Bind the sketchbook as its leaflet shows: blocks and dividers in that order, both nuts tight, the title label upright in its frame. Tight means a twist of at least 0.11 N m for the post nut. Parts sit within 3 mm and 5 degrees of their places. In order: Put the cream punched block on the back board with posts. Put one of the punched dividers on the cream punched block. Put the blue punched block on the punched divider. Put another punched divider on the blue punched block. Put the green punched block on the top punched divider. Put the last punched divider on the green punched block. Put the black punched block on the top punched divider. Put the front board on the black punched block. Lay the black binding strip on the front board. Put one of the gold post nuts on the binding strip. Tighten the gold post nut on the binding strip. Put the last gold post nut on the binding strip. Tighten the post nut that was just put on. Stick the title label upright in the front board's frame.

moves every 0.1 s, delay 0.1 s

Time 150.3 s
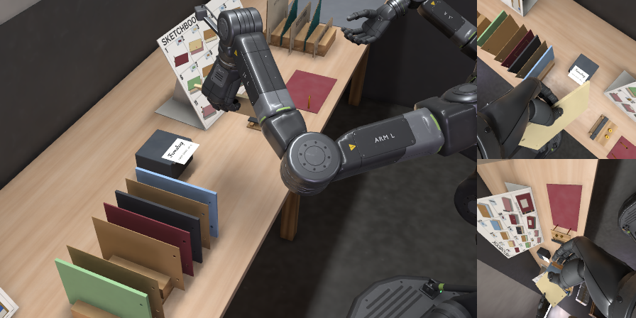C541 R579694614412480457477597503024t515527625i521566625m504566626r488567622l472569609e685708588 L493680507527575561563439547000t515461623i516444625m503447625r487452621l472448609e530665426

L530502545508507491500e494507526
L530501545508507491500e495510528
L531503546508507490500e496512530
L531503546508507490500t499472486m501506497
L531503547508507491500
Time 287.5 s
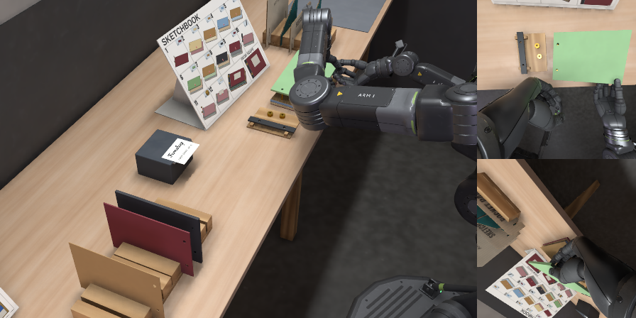C541 R577738628406481529487597523001t516537625i522553626m504554625r487552622l472550610e685731560 L568719584575562524563423503024t515473624i521433625m504434625r487433622l472431609e540680494

R500504499
R500503499
R501501499500500500500
hold
R501499499
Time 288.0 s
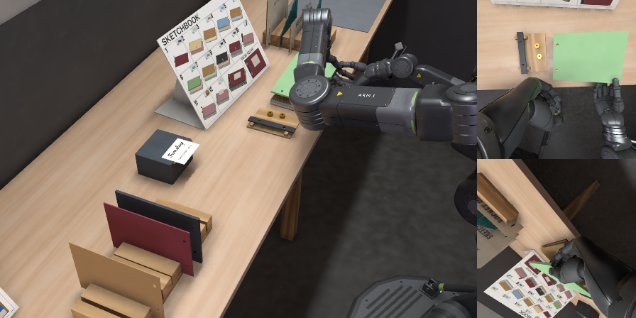C541 R576740628406481529488597522001t516537625i522553626m504554625r487552622l472550610e685731559 L568719584575562524563423503024t515473624i521433625m504434625r487433622l472431609e540680494

hold
hold
R500503500498500497500
R499507500497500493500t501527489i497483492m500497499 L499499497i500501500
R499506500497500493500t500509497i499494498m500499500r500499500 L491498487499498502500t500497500
R500503499496500494500t499500500i498500500m500501500r500501500l500501500 L482496474499496504500t500500501r500501500
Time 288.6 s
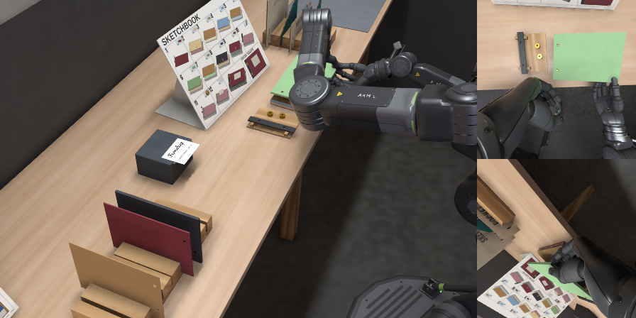C541 R576742628405487529492598520002t517537625i524553626m504554625r488552622l472550610e684730560 L568719584575562524563423503024t515473624i521433625m504434625r487433622l472431609e540680494

R500500500494499490500t498499500i496502500m500502500r500502500l500502500 L473495462499494506500t500498500m500501500
R499499500491498486500t499499500i499501500m500503500r500503500l500503500 L468495456498493507500t501493498i500503499m501503499l500501500e480493459
R498500501490497484500t500498500i499502500m500503500r500503500l500503500 L466495454498493508500t500501500i500500501m500501500e482490458
R498501501489498484500t500496499i500509500m500506500r500504499l500507500 L467494455498493508500t500502501i500500501
R499501501490498484500t499495499i500510499m500508500r500508499l500511500 L468494456497493507500t499504501
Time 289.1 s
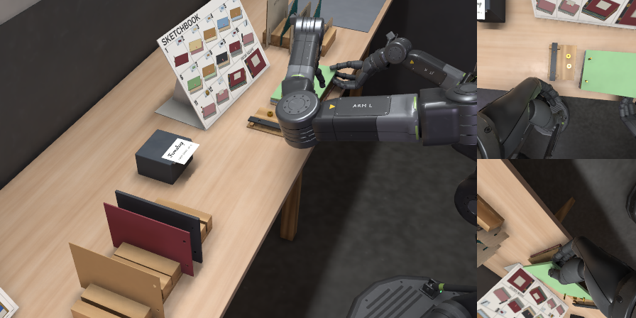C541 R576744629404512526514599506008t516534625i522557627m504556625r487556622l472554610e679726566 L551718563563571530572431513019t515469624i521435625m504435625r487434622l473432609e531678476

R502502499491498485500t499497499i499507499m500509501r500505500l500508500 L468495456497493507500t500499500i500501500
R507503497492498488500i499501500m500510502r500506500l500507500 L468495456498493507500t500500499
R512504494494499491500i499499500m500511502r500503500 L468495456498493507500t500501500
R514504493496499494500 L469494456497493507500t500501500
R513504494496499495500i499498499m501504501 L469494456497493508500t500501500r500501500l500501500
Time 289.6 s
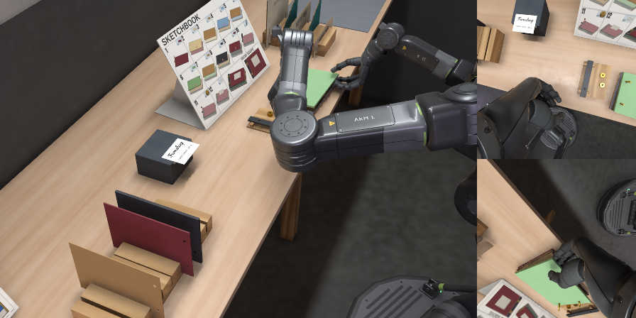C541 R578746627409536520535593493020t515530624i521564626m504567625r487564621l472565610e674720573 L533716541549580535577442525021t515472624i521435626m504435625r487434622l473432609e527674454

R509507497497499496500m500497500 L469494456498493508500t500499500e502488459
R505506498498500496500i500499500l501501500 L468495456498493508500t500501500i500501500r500501500e504487459
R506492496499500498500i500501500m500496499 L468495455498493507500t500496499i500503499m500501500e506487462
R509474493499499500500t500499500m500499500r500501500 L468495456497493507500t500499500i500501500r500501500l500501500e508489464
R509463492501495505500 L468494456497493508500t500497500i500502500e509488467
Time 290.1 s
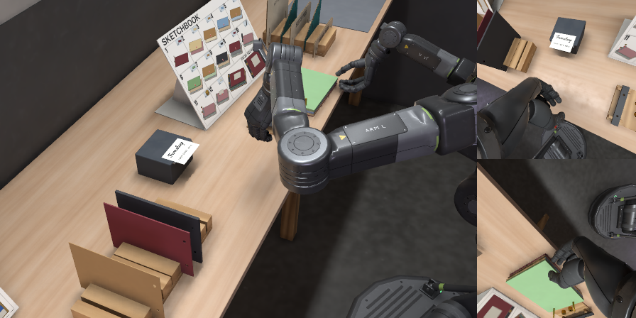C541 R582746625411542518541591490019t515530624i521563625m504565625r487564621l473566610e675720574 L515714517533587537580453537019t515470624i521437625m504436625r487435622l473433609e529668433

R505460492502491510500i500501500l500501500 L469494457498492508500t500501500i500499500
R501464492502488513500t500499500i500501500 L470495457498492508500t500498500i500501500m500501500
R498465493502486514500t500499500i500502500m500501500r500501500l500502500 L469494457498493508500t500501500i500499500m500499500
R497467492502486514500 L468495456497493507500m501500500
R496467492503486515500t500499500m500502500r500502500e503500500 L468495457498493507500
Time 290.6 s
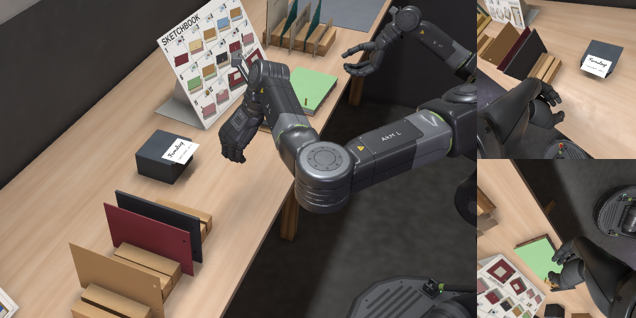C541 R583729620404527504527596498021t515528624i521565625m504565625r487565621l473568610e681720576 L499712497517591537580465549017t515469624i521437625m504436625r487436622l473434609e534662416

R496467492503486515500m500501500 L468495457498492508500m500501500
R496468492502486514500 L468495457498492508500
R497467492503486514500 L469495456498493508500
R496467492503486515500 L469495456497493508500
R496467492502487515500e492497502 L469495457497492508500
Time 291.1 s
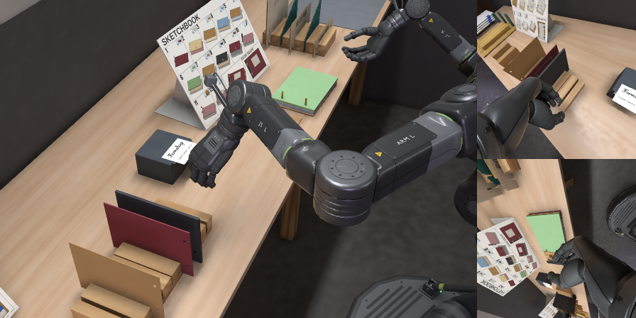C541 R580709614403500478498600507024t515528624i521566625m504566625r487567621l473569610e682719578 L479710472499594535576479561019t515470624i521437625m504437625r487436622l473434609e541657404

R496468492502487514500e489496502 L468495457498492508500
R496472493502488512500 L468496457498493508500
R496476494502490510500 L468497456498493508500
R499486496501494506500 L469498457498492508500
R501494499 L469498457497492508500
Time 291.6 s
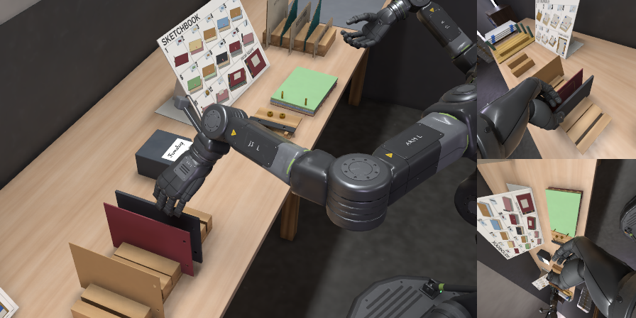C541 R578694610411481458476597508024t515528624i521566625m504566625r487567621l473569610e677716579 L461709449482594530570491571019t515470624i521437625m504437625r487436622l473434609e545654399

L469498458497493508500
L468499458498493508500
L468500457498492508500
L469500460498492508500
L474501466498494507500
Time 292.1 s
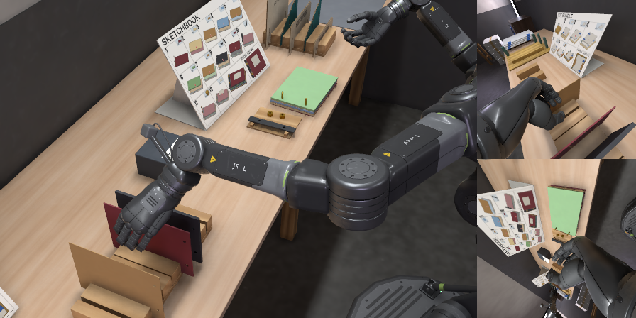C541 R578694609412480457475597507024t515528624i521566625m504566625r487567621l473569610e677716580 L443709426466591522560503580019t515470624i521437625m504437625r487436622l473434609e545654399

L481502475498496505500
L490501486499497503500
L497500495
L500499499
hold
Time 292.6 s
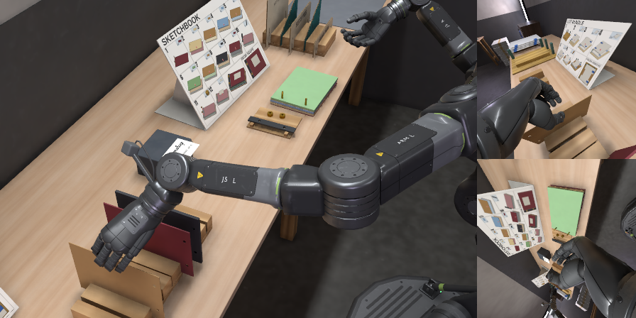C541 R578694609412480457475597507024t515528624i521566625m504566625r487567621l473569610e677716580 L435710416459589519555507583019t515470624i521437625m504437625r487436622l473434609e543656402

hold
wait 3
R501499501 L502498502
hold
R501500501
hold
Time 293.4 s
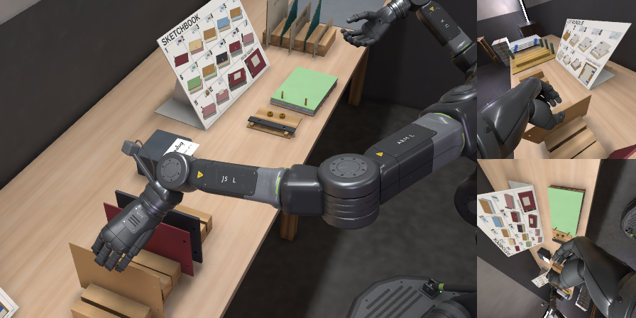C541 R578694610412480457475597507024t515528624i521566625m504566625r487567621l473569610e677716580 L435710417459589519555508583019t515470624i521437625m504437625r487436622l473434609e543657402

hold
L501510502498500501500
L501522503497500502500
R501499500 L502528503
L501523500t500499500i500502500m500502500r500503500l500502500
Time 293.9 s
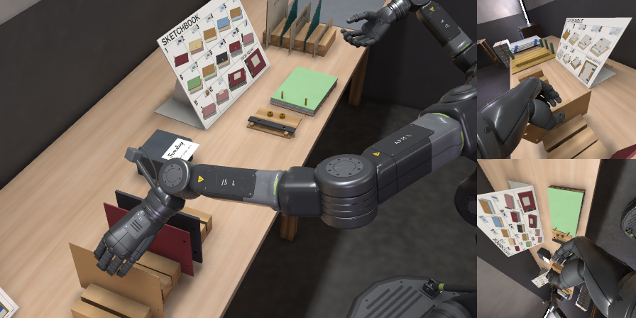C541 R578694610412480457475597507024t515528624i521566625m504566625r487567621l473569610e677716580 L435716417458589517555510583019t515470624i521437625m504437625r487436622l473434609e542658403

L500513499t500496500i500505500m500504500r500505500l500504500
L500503498m500504500r500505500l500504500
Li500505500m500504500r500505500l500504500
Lt500497500i500505500m500504500r500505500l500504500
Lt500497500i500505500m500504500r500505500l500504500
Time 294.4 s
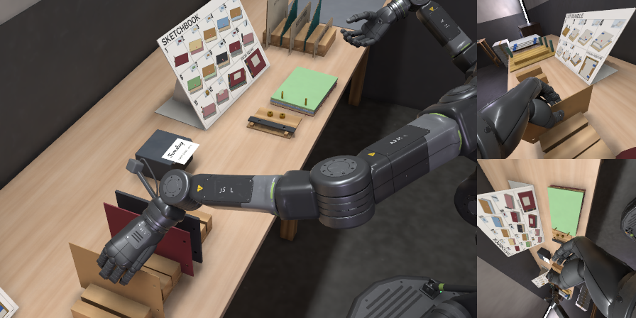C541 R578694610412480457475597507024t515528624i521566625m504566625r487567621l473569610e677716580 L435722417458589516555511583010t515467624i521442625m504442625r487442622l473439609e541659404

Lt500497500i500506500m500505500r500505500l500504500
Lt500497500i500501499m500505500r500504500l500504500
Lt500497500m500505500r500503500l500504500
L501496501t500497500m500503500l500504500
L502484502t500496500m500501500
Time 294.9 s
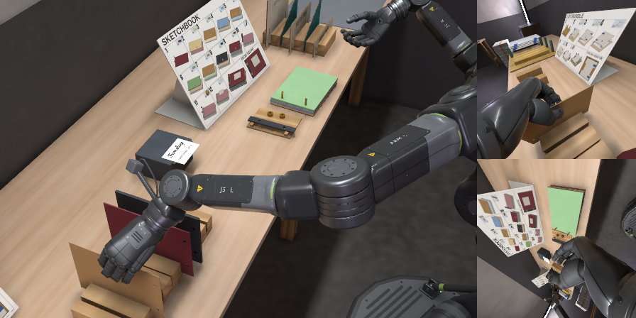C541 R578694610412480457475597507024t515528624i521566625m504566625r487567621l473569610e677716580 L435721416458589516554511583000t515462624i521445625m504448626r487449622l473445609e541659404

L503470503i500499500m500500499
L506456507501501499500t500496500
L510448514502502497500t501490497i499505499m501505498r500503500l500503500
L514447520503502495500t502480491i499511496m501508497r501503499l500500501
L517451526504503494500t503472485i499517493m501509496r501503498l500499500
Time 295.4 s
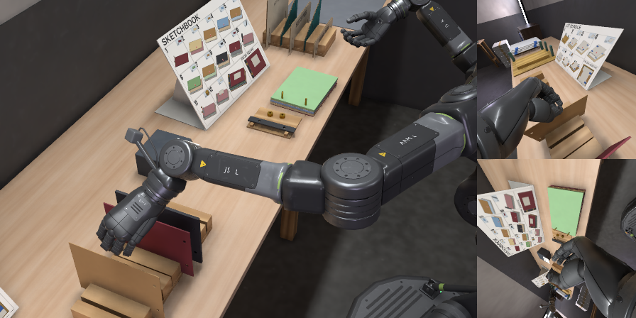C541 R578694610412480457475597507024t515528624i521566625m504566625r487567621l473569610e677716580 L437705420459590518556509583000t516457624i521445625m504449625r487450622l473448609e543656401

L519454528505504493500i499516493m500508496r501502498
L521455531505504492500t503476487
L523462535506504492500t503480488
L526471540506505491500
L528483544507506490500t504481489
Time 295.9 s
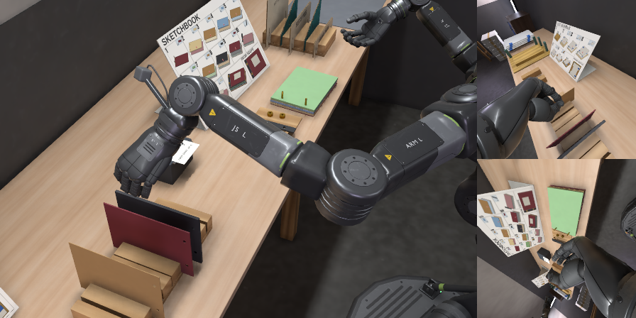C541 R578694610412480457475597507024t515528624i521566625m504566625r487567621l473569610e677716580 L448681437474592529561493579000t515448620i524447625m503453624r488453620l473447609e543655402

L530493547508506489500
L531499549508506488500
L531501549508506488500e490502513
Re500499499 L531503549508506488500e491500513
L531503548508506489500
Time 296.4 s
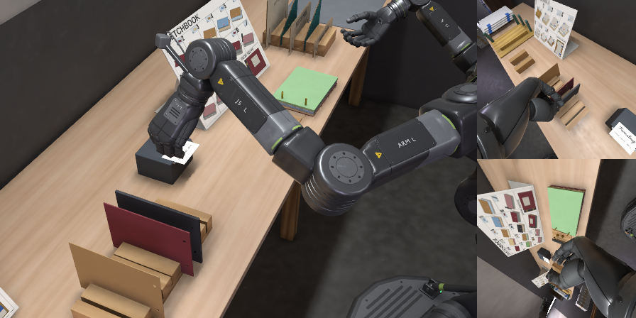C541 R578694610412480457475597507024t515528624i521566625m504566625r487567621l473569610e677715580 L463678459493591542565472570000t515447620i524447625m503453624r488453620l473447609e538657408

L531502547507506489500
L532502548508506489500
L532502549508506489500
L532503548508506489500
L531502547508506489500
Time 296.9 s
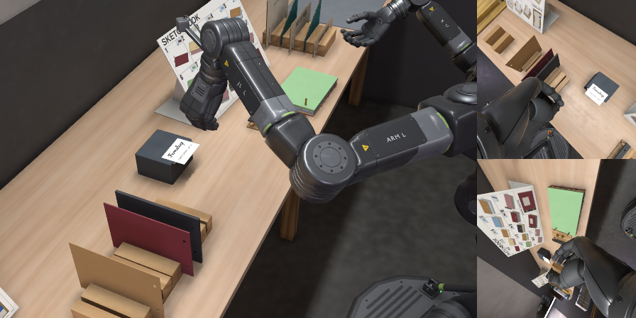C541 R578694610412480457475597507024t515528624i521566625m504566625r487567621l473569610e677715580 L481680487518582554564449557000t515447620i524447625m503453624r488453620l473447609e534658416

L531502547507506489500e491503521
L531502548507506489500
L531502548508506489500t504483490
L531502547508506489500
L532503547508506489500
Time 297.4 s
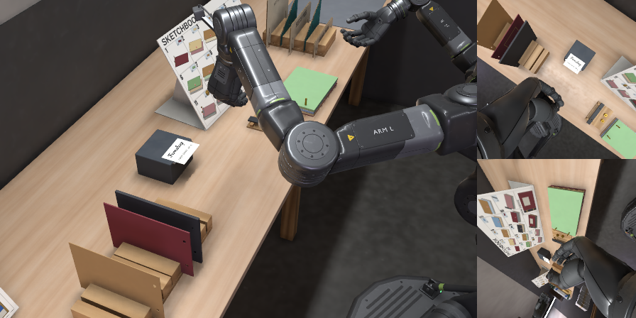C541 R578694610412480457475597507024t515528624i521566625m504566625r487567621l473569610e677716580 L498681513539569562557430542000t515447620i524447625m503453624r488453620l473447609e529661429

L532503547508506489500
L532503548508506489500
L531503548508506489500
L531503548508505489500
L532502548508505489500e499508532
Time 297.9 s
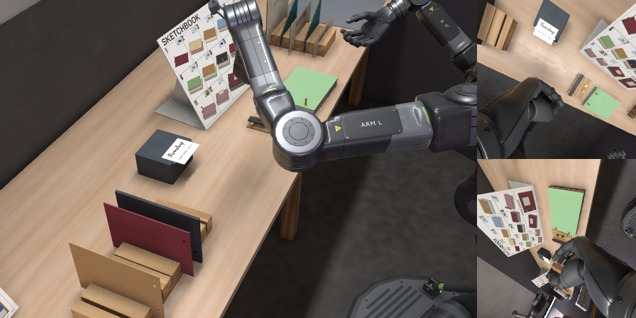C541 R578694610412480457475597507024t515528624i521566625m504566625r487567621l473569610e677716580 L514683538558550564545415526000t515447620i524447625m503453624r488453620l473447609e526666444

L532503548508506489500
L532503548508506490500
L532504548507506490500
L532503548508505489500
L531503546508505489500
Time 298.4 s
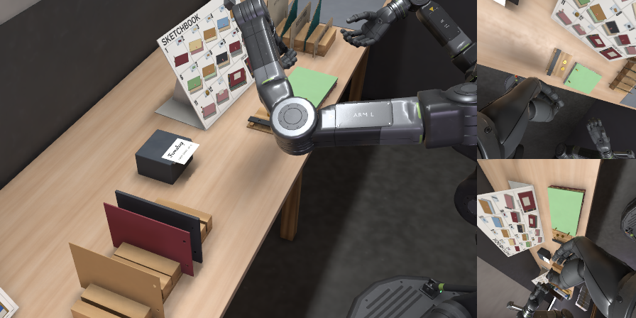C541 R578694610412480457475597507024t515528624i521566625m504566625r487567621l473569610e677716580 L531684563572529563529405510000t515447620i524447625m503453624r488453620l473447609e527672462

L525502536506504492500
L518501525504503495500
L510500513503501497500
L505499505
hold
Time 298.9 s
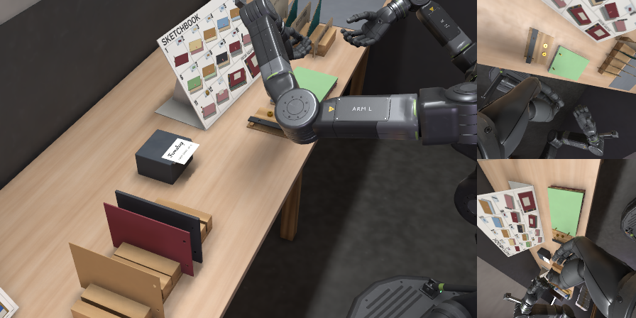C541 R578694610412480457475597507024t515528624i521566625m504566625r487567621l473569610e677716580 L541685578578514561518402500000t515447620i524447625m503453624r488453620l473447609e531676477

hold
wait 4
L501499499
L501499498
hold
hold
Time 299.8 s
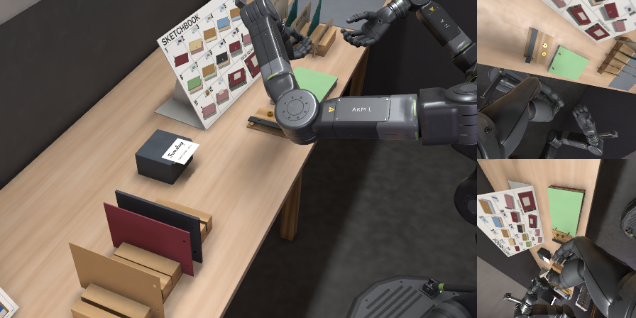C541 R578694610412480457475597507024t515528624i521566625m504566625r487567621l473569610e677716580 L541685578578514561518402500000t515447620i524447625m503453624r488453620l473447609e531676477

R501498499
hold
R501500497499501501500
R500506488495504502500
R499513478490508503500 L501499499
R499515473487511504500
R499514472487511504500r500499500
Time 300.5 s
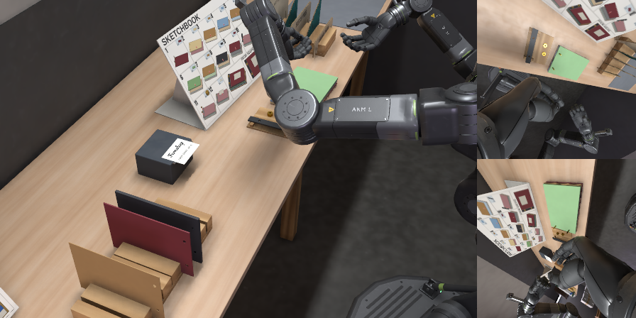C541 R577696606410476464473596502024t515528624i521566625m504566625r487567621l473569610e679721575 L541685578578514561518402500000t515447620i524447625m503453624r488453620l473447609e531677476

R496510477489509503500e507517474 L501499499
R492506483492507503500t500501500l500499500e506509486
R487500489i500499500m500499500e503500500
R485496494t500503500i500498500m500497500r500498500l500497500e499494510
R490496497500500500500t500505500i500495500m500495500r500496500l500495500e498494510
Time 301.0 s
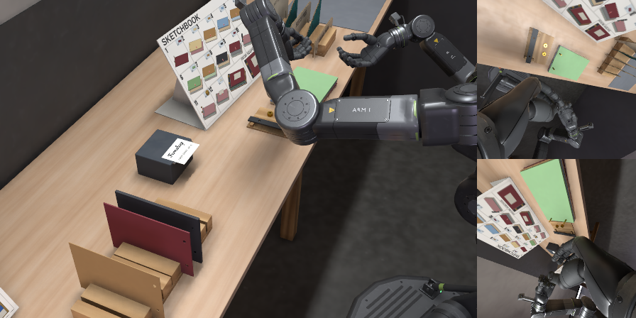C541 R573701596408466482467594490023t515528624i521566625m504566625r487566621l473568610e682728564 L541685578578514561518402500000t515447620i524447625m503453624r488453620l473447609e531677476

R497499499m500495500r500496500l500494500
R501500499t500504500i500495500m500495500r500496500l500494500
Rt500504500i500495500m500495500r500496500l500494500
Rt500504500i500495500m500495500r500496500l500494500
Rt500504500i500495500m500495500r500496500l500494500
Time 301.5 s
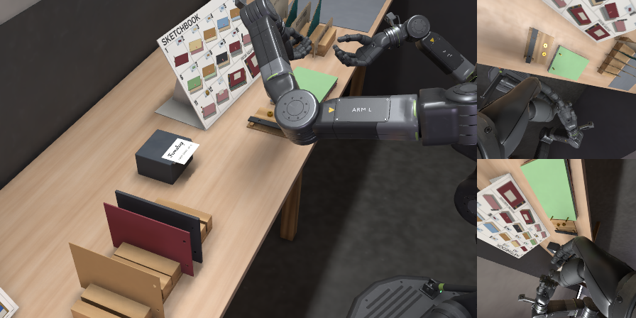C541 R570700595408466482467594490010t515534624i521559625m504559626r487561621l473560610e682727566 L541685578578514561518402500000t515447620i524447625m503453624r488453620l473447609e531677476

Rt500504500i500495500m500495500r500496500l500495500
Rt500504500i500495500m500495500r500495500
Rt500505500i500496500r500495500 Lm501505497
Rt500503499i500498499m500499499r500495500 Lt503492496i496509496m501500499r499496501l499497501
Rt501513495i499492497m500496498r500497500 Lt501510502i498499499m500491501r499492501l499491501
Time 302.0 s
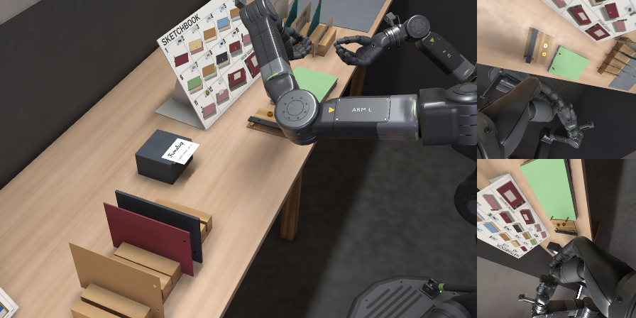C541 R570700595408466482467594490000t515540625i521552626m504551626r487554621l472553610e682727566 L541685578578514561518402500000t515447620i524447625m503453624r488453620l473447609e531677476

Rt503524489i499486494m501493496 Lt500522505i498490501m500484503r500487501l500488500
Rt504531484i499481492m501491496 Lt500523505i499491500m499486502
Lm501489501r500490501l500494499
Ri498481491 Li499497500
Rt505526486 Lm501498500l500499500
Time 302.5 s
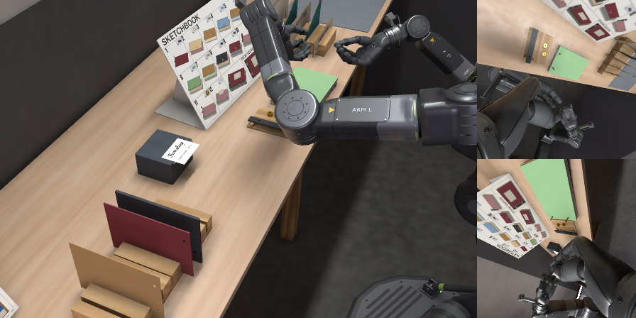C541 R570700595408466482467594490000t514546623i519552626m505549625r487551621l472553610e682727566 L541685578578514561518402500017t515469624i522437625m503437625r488439621l472434609e531677476

R502499500 L500499499t500502500i500499500m500499500r500498500l500499500
R505500500 L495498495i500499500
R508502502 L490496490t500502500i500498500m500498500r500498500l500498500
R509508510502503497500 L487495488
R508514520504506495500 L488497489500501500500
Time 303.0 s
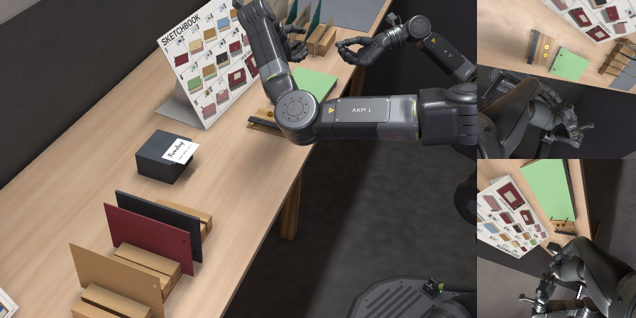C541 R572701596408466482467594490000t514546623i522551626m505549625r487551621l472553610e683727566 L539684576578514561518402500022t515472624i521435625m504435625r488434622l472432609e531676475

R508522531506510492500 L497503494499502502500
R509527538507512490500 L508509501498504505500
R511529541508512489500 L519517507497506508500
R512529542508513489500 L525522510496507510500
R511529540508513489500e499498503 L527525510496508511500e504501512
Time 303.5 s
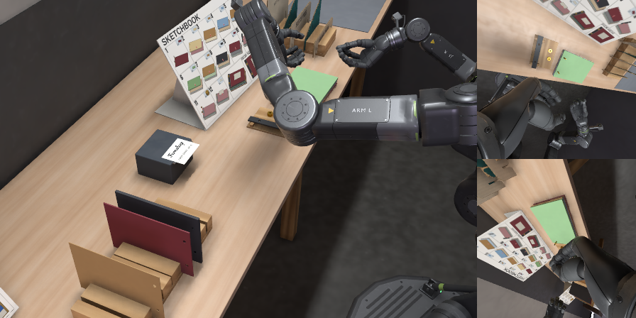C541 R576714612402482496481598505000t514546623i522551626m505549625r487551621l472553610e687725569 L539688574580521556524403502024t515473624i521434625m504434625r488433622l472431609e531676476

R510529540508513489500 L527525510496508511500
R509529539508513489500 L526525509496508512500
R509528538508513490500 L527526509495508512500
R507522529506510492500 L527526509495508511500
R505513519504506495500 L527525510496508511500
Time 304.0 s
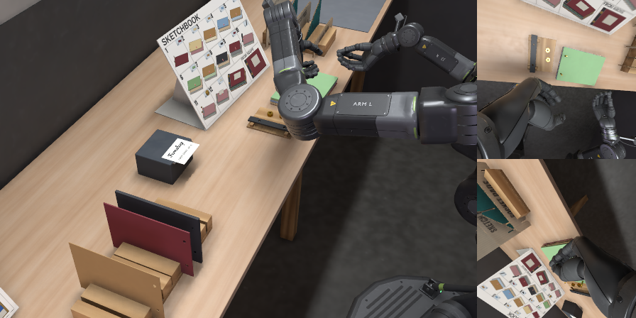C541 R581730634401500517503598521000t514546622i522551626m505549625r487551621l472553610e686724572 L552703579581541542544410504024t515473624i521434625m504434625r488433622l472431609e534677483

R503506509502503497500 L527525510496508511500
R502502503 L526524509496508511500
R501500500500501499500 L522520507496506509500
L516515505497504507500
L509508502499503504500
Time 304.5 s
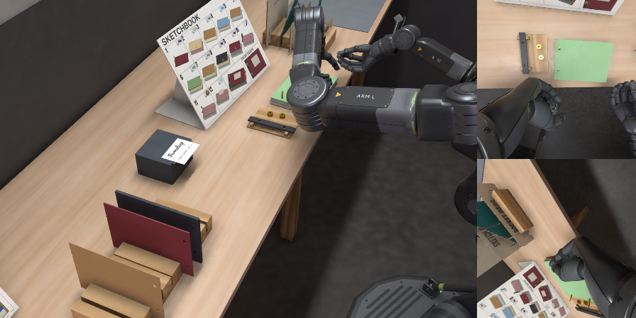C541 R582734640403504522509597524000t514546622i522551626m505549625r487551621l472553610e684723573 L565716584577557528559419503024t515473624i521434625m504434625r488433622l472431609e539679493

L504503500
L501500499500500501500
hold
hold
L501499499
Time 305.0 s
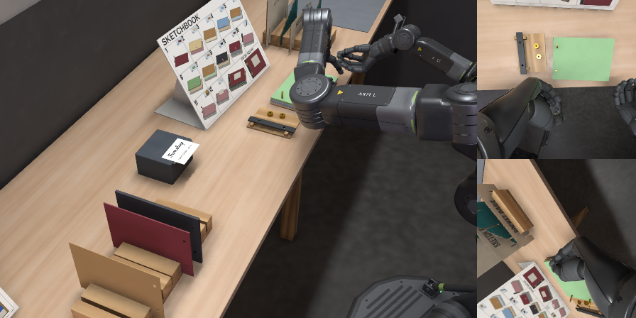C541 R582734640403504523510596524000t514546622i522551626m505549625r487551621l472553610e684723573 L568720585575562524563423503024t515473624i521434625m504434625r488433622l472431609e541679495

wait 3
R499490493499496502500t504523488i497484493m500494497r500501500l500501500 L491498486499498502500
R499481487499492503500t502512495i498492496m500498498r500502500l500502500 L480496473499496504500m500501500l500501500e485496476
R499477484499490504500t501494500i498504499m499507500r500507500l500507500 L471495461499494506500e480494465
R498477484499489504500t500493502i499503500m500505501r500503500l500503500 L469494456498494507500t500499500i500501500r500501500e480492459
R498477484498489504500t500488502i500508501m500508501r500507500l500505499 L467495454497493507500
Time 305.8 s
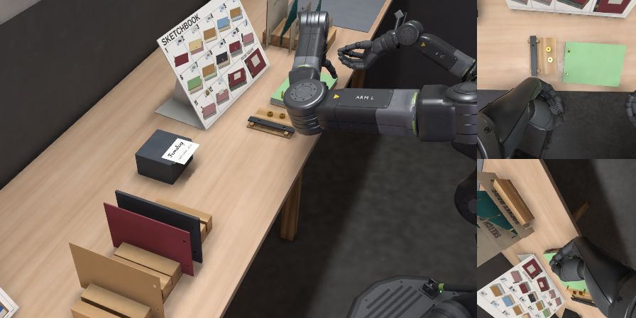C541 R581729636401501514504597523000t515545623i522553626m504551624r487553621l472555610e686722574 L561719576570566527567426507024t515473624i521434625m504434625r488433622l472432609e535678486

R499477485498489503500t500493501i500503500m500504500r500503500 L467494455498493507500i500499500
R499478485498489503500t500491501i499507500m500508500r500507500l500507500 L467495455498493507500i500501500
R498478486499489504500t500498500i499501499m500502500r500501500l500502500e498496505 L468495455497493507500t500499500i500500501l500501500
R499478485499489504500t501494500i500506500m500506500r500506500l500506500e497497504 L467494455497493508500i500501500
R498478484498489504500t500498500i500502500m500501500r500502500l500502500 L467494455498493508500
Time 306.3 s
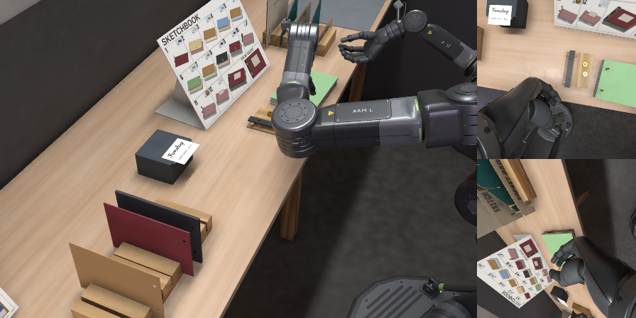C541 R580718628400496496495598520012t515533624i521560626m504561625r487561621l472562609e688720578 L544717555558575532574435518022t515472624i521434625m504434625r488434622l472432609e528675463

R499478485498490504500t500495500i500505500m500505500r500505500l500506500 L468494456498493507500
R499477486498489504500 L468495455498493507500m500501500r500501500
R499478485499489504500i500503500 L468495456498493508500e502487461
R498478485499489504500 L468495456497493508500m499500500
R498478485498490504500 L468495456497493507500i500501500m500501500
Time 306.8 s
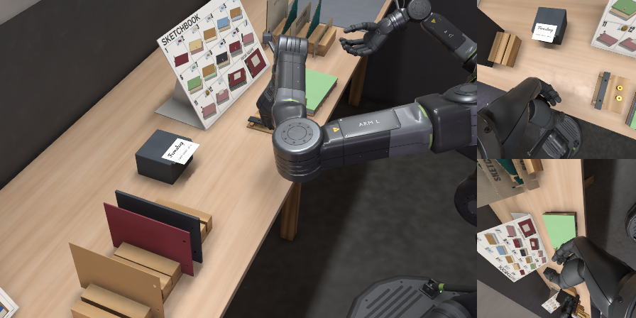C541 R579706619404488476484598515023t515528624i521566625m504566625r487566621l472569609e686717580 L524715529541584536579448531021t515471624i521435625m504435625r488435622l472433609e527670441

R498479486498490503500 L468495456498493507500i500499500m499500500l500501500
R499478485498489503500 L469495456498493508500i500501500m500501500
R499480486499490504500 L469495456498492508500i500499500r500501500
R500487492499494503500 L469495456498492507500t500499500i500501500
R501495497 L468494456498493507500i500499500
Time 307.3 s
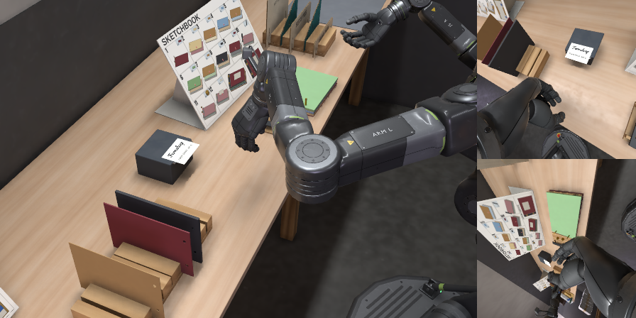C541 R578695611411481459476597508024t515528624i521566625m504566625r487566621l472569609e683713583 L506713506524590537581460544020t515471624i521435625m504436625r488435622l473433609e532664422

L469494457497493508500t500495499i500502500m500501500
L468494456497493508500t500499500i500501500
L468495456498492508500
L468495456498492508500
L469495457498493508500t500501500
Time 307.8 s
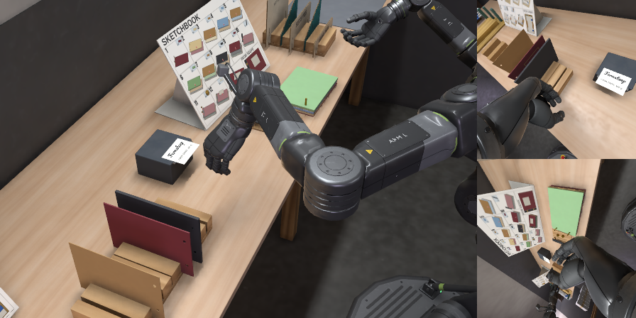C541 R578694610412480457475596507024t515528624i521566625m504566625r487566621l472569609e682713584 L488711483507593536578472556017t515469624i521436625m504437625r488436622l473433609e538659408

L469495457498493508500
L469495456498492508500
L469495457498492508500
L468496457497493508500
L468498456497493508500
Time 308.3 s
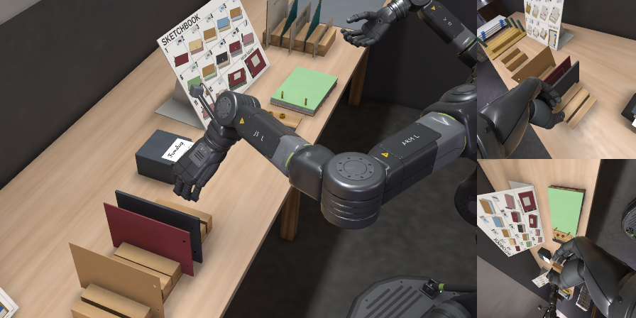C541 R578694610412480457475596507024t515528624i521566625m504566625r487566621l472569609e682713584 L470709461490594533573485567018t515470624i521436625m504437625r488436622l473433609e544655401

L468498457498492508500
L468498457498492508500
L468498457498492508500
L469498457498493508500
L469500457497493508500
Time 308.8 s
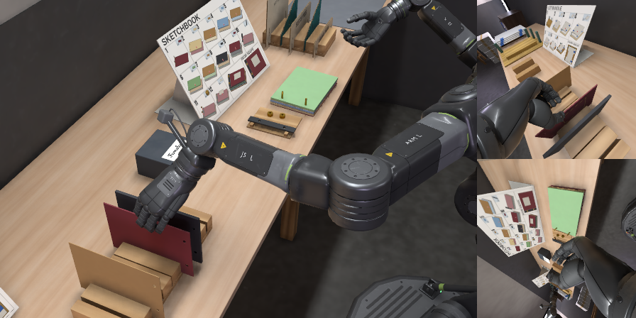C541 R578694610412480457475596507024t515528624i521566625m504566625r487566621l472569609e682713584 L451709437473593526565497576018t515470624i521436625m504437625r488436622l473433609e546654399

L469501459497493508500
L474502466498494507500
L481503475499495505500
L490502486499497503500
L496500495
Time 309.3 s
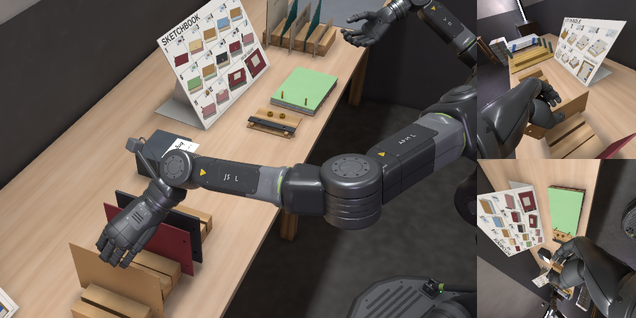C541 R578694610412480457475596507024t515528624i521566625m504566625r487566621l472569609e682713584 L436710418460590520556507583018t515470624i521436625m504437625r488436622l473433609e543656402

hold
L501498501
hold
hold
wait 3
R501499501 L502498502
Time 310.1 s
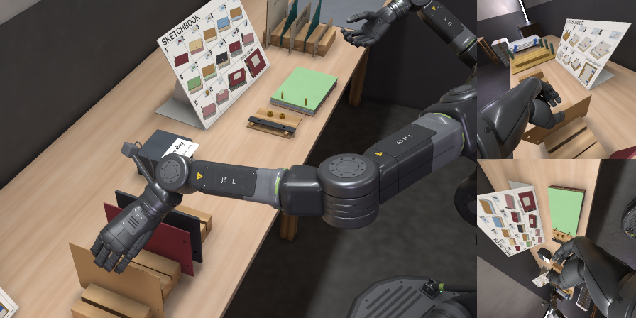C541 R578694610412480457475596507024t515528624i521566625m504566625r487566621l472569609e682713584 L435711416459589519555508583018t515470624i521436625m504437625r488436622l473433609e543657402

hold
hold
hold
L501510500
L501521500
L501526501
